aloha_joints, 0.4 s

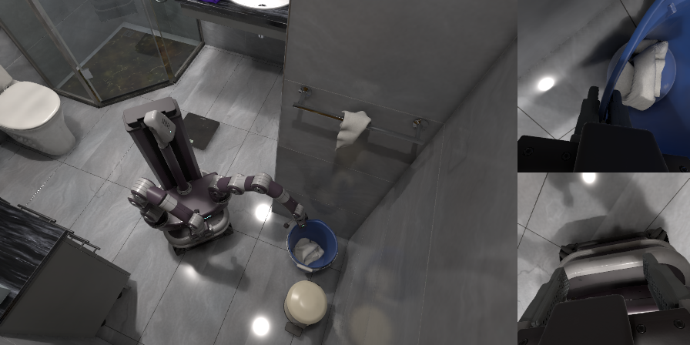R joints -42 -6 22 109 0 55 42, 286 15 385, 0 0 -100, 0 -100 0, 94. L joints 47 51 -9 98 -8 28 47, 392 571 228, 10 20 -97, 99 -4 9, 14. Torso joints 13. Camera 878 92 1950, -46 19 -87, 39 92 0
[0.827, 0.890, -0.158, 1.702, -0.132, 0.492, 0.823, 0.15, -0.732, -0.101, 0.388, 1.896, -0.001, 0.958, 0.733, 1.00, 0.013]

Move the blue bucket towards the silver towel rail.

[0.833, 0.890, -0.149, 1.715, -0.102, 0.456, 0.795, 0.00, -0.732, -0.101, 0.388, 1.897, -0.001, 0.957, 0.733, 1.00, 0.013]
